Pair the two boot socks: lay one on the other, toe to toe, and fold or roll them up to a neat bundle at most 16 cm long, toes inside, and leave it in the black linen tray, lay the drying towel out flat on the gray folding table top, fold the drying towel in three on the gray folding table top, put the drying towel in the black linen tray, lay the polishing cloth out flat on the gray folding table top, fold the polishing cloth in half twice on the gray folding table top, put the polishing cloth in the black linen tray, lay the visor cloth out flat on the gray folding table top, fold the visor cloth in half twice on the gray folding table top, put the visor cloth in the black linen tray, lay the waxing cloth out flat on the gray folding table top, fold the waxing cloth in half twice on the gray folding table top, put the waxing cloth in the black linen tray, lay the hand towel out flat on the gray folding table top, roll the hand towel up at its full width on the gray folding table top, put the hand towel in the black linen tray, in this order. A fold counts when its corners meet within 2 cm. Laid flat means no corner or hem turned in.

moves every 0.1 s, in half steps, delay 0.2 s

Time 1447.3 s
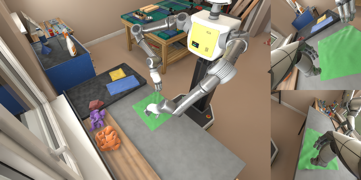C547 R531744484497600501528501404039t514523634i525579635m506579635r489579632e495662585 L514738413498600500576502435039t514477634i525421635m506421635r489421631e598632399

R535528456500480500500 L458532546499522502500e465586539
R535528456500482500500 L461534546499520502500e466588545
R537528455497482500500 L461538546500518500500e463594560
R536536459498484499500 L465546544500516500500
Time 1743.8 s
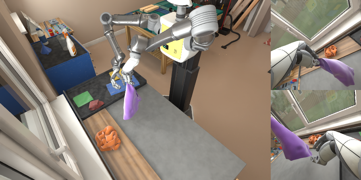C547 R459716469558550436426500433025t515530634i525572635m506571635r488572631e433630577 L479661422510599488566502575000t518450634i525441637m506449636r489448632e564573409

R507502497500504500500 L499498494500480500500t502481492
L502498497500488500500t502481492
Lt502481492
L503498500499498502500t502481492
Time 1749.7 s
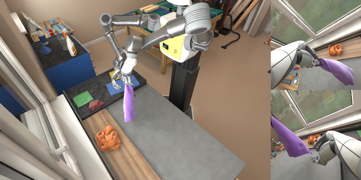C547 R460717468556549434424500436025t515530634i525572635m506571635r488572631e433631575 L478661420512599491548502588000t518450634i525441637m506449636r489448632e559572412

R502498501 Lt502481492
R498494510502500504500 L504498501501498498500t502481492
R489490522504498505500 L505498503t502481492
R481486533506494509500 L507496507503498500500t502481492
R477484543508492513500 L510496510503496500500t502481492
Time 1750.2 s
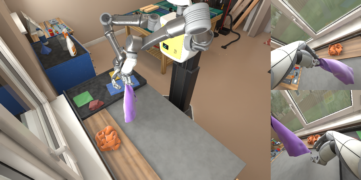C547 R459717470555551434424500436025t515530634i525572635m506571635r488572631e433630576 L478661420512599492547501588000t518450634i525441637m506449636r489448632e559572413

R478482548510492514500 L512496514502494497500t502481492
R481482548511492512500 L513496516502494497500t502481492
R487484547511492512500 L513496516504496498500t502481492
R491486545510492514500 L515498518504496498500t502481492
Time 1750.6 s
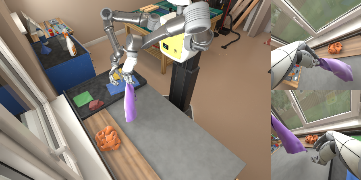C547 R454714479554559440427497432025t515530634i525572635m506571635r488572631e435623584 L480661422514599494544499590000t518450634i525441637m506449636r489448632e559571413

R493486541508492516500 L517498521504494498500t502481492
R495488543507490517500 L517498524505492496500t502481492e492492514
R498490548508486520500 L518496530507492497500t502481492
R503490551507484522500 L519496535507492497500t502481492
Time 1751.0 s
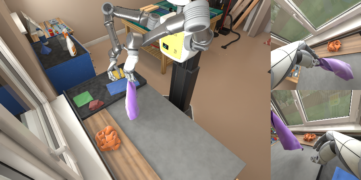C547 R451712489550568447432494427025t515530634i525572635m506571635r488572631e438616591 L482660427515599497541496591000t518450634i525441637m506449636r489448632e559570415

R509488553506482523500 L522494542508490496500t502481492
R514490554507482525500 L524494549510490497500t502481492
R518492551507482525500 L526494553510490497500t502481492
R520492548506482523500e521486539 L525494554510490497500t502481492
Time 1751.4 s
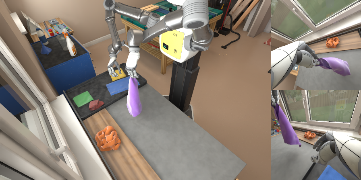C547 R451711501543578456442487420025t515530634i525572635m506571635r488572631e442610599 L486660435518598504535490593000t518450634i525441637m506449636r489448632e558568418

R519492545506482523500e523488541 L525496554511490495500t502481492
R517492541506484523500 L525496554511490495500t502481492
R516494533504484522500e517490524 L526498550510490497500t502481492
R518496527502486521500 L527498546510490497500t502481492
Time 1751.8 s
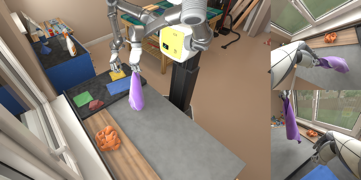C547 R453710512533587464456481413025t515530634i525572635m506571635r488572631e447606608 L491659447519597512527483595000t518450634i525441637m506449636r489448632e557565421

R517498524500486517500e514506529 L524500546510490497500t502481492
R517498521498486516500 L521500547510490497500t502481492
R515500520497488515500e515518535 L520500548508490499500t502481492e489490519
R513502519497488515500e515520535 L523502548508490499500t502481492
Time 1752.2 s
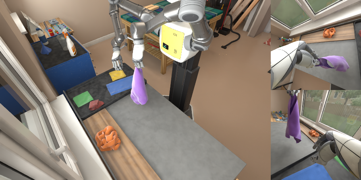C547 R455710518524591467468475409025t515530634i525572635m506571635r488572631e450604613 L495659458519596520520477595000t518450634i526441637m506449636r489448632e556563425

R513502519497488515500e514520532 L524504546510490497500t502481492
R516502516498488516500e512516525 L524504546511490498500t502481492
R514502512498488516500 L522504545510490500500t502482492
R513506509497490515500 L522506545508490499500t502482492
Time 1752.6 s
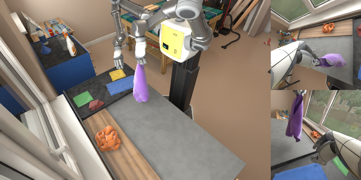C547 R457711522516593466479470407025t515530634i525572635m506571635r488572631e454607621 L499660468519594527512470595000t518450634i526440637m506449636r489448632e554562429

R511504508496492512500 L518504537508492499500t502482492
R511502505498494510500 L513502526507494497500t502482492
L510500514t502482492
L505500503t502482492
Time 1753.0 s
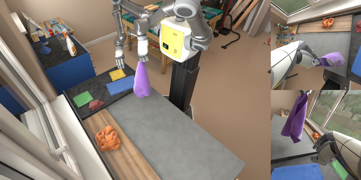C547 R458713524509593465489466406025t515530634i525572635m506571635r488572631e456610625 L502661477517593534506465593000t518450634i525441637m506449636r489448632e553561432

Lt502482492
R503498500500498500500 Lt502482492
Lt502481492
R503498500500500500500 Lt502481492
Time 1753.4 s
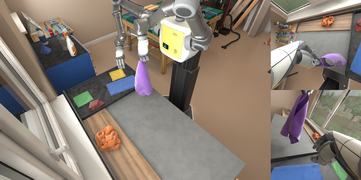C547 R459713524508593465491466406025t515530634i525572635m506572635r488572631e455610624 L503662478518592535505464593000t518450634i525441637m506449636r489448632e552561432

Lt502481492
Lt502481492
Lt502481492
Lt502482492
